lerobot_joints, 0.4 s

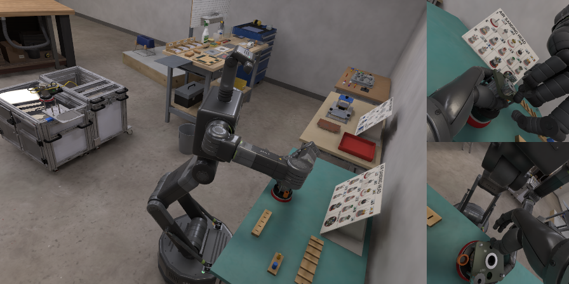R joints 85 10 -98 82 -58 87 78, 336 18 942, 0 -1 -100, -99 16 0, 21, tips 18 31 123, 24 67 125, 6 67 125, -10 40 66, -21 39 60. L joints -15 10 -19 110 69 -14 22, 390 18 896, 33 -94 -8, -94 -33 1, 51, tips 17 -18 128, 27 -87 127, 3 -82 130, -13 -118 118, -30 -109 99. Torso joints 346. Base. Camera 105 -1127 1840, -9 82 -56, 97 21 14
{"right_j1.pos": 84.6, "right_j2.pos": 9.9, "right_j3.pos": -98.2, "right_j4.pos": 82.4, "right_j5.pos": -58.1, "right_j6.pos": 87.4, "right_j7.pos": 78.4, "right_grip.pos": 22, "right_thumb_x.pos": 17.6, "right_thumb_y.pos": 30.8, "right_thumb_z.pos": 122.9, "right_index_x.pos": 24.0, "right_index_y.pos": 67.1, "right_index_z.pos": 125.1, "right_middle_x.pos": 6.3, "right_middle_y.pos": 67.1, "right_middle_z.pos": 125.2, "right_ring_x.pos": -9.8, "right_ring_y.pos": 40.5, "right_ring_z.pos": 65.9, "right_little_x.pos": -21.2, "right_little_y.pos": 39.1, "right_little_z.pos": 59.6, "left_j1.pos": -15.3, "left_j2.pos": 9.8, "left_j3.pos": -18.7, "left_j4.pos": 109.8, "left_j5.pos": 68.7, "left_j6.pos": -14.0, "left_j7.pos": 22.5, "left_grip.pos": 53, "left_thumb_x.pos": 17.2, "left_thumb_y.pos": -18.4, "left_thumb_z.pos": 128.0, "left_index_x.pos": 26.8, "left_index_y.pos": -86.7, "left_index_z.pos": 127.1, "left_middle_x.pos": 2.6, "left_middle_y.pos": -81.9, "left_middle_z.pos": 130.4, "left_ring_x.pos": -13.5, "left_ring_y.pos": -117.9, "left_ring_z.pos": 117.6, "left_little_x.pos": -30.4, "left_little_y.pos": -108.9, "left_little_z.pos": 99.3, "t1.pos": 346.2, "forward.pos": 0.0, "left.pos": 0.0, "turn_left.pos": 0.0}

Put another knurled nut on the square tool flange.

{"right_j1.pos": 85.4, "right_j2.pos": 3.5, "right_j3.pos": -99.5, "right_j4.pos": 78.2, "right_j5.pos": -61.5, "right_j6.pos": 98.0, "right_j7.pos": 60.7, "right_grip.pos": 43, "right_thumb_x.pos": 11.8, "right_thumb_y.pos": 11.3, "right_thumb_z.pos": 124.7, "right_index_x.pos": 24.0, "right_index_y.pos": 66.7, "right_index_z.pos": 125.1, "right_middle_x.pos": 6.3, "right_middle_y.pos": 66.7, "right_middle_z.pos": 125.2, "right_ring_x.pos": -9.9, "right_ring_y.pos": 40.6, "right_ring_z.pos": 66.1, "right_little_x.pos": -21.4, "right_little_y.pos": 39.2, "right_little_z.pos": 59.3, "left_j1.pos": -15.4, "left_j2.pos": 10.2, "left_j3.pos": -19.3, "left_j4.pos": 109.9, "left_j5.pos": 69.1, "left_j6.pos": -13.3, "left_j7.pos": 21.6, "left_grip.pos": 37, "left_thumb_x.pos": 17.5, "left_thumb_y.pos": -49.0, "left_thumb_z.pos": 122.7, "left_index_x.pos": 25.1, "left_index_y.pos": -67.5, "left_index_z.pos": 127.3, "left_middle_x.pos": 3.3, "left_middle_y.pos": -72.5, "left_middle_z.pos": 128.9, "left_ring_x.pos": -13.5, "left_ring_y.pos": -117.4, "left_ring_z.pos": 118.0, "left_little_x.pos": -31.1, "left_little_y.pos": -110.4, "left_little_z.pos": 98.2, "t1.pos": 346.2, "forward.pos": 0.1, "left.pos": 0.1, "turn_left.pos": 0.0}
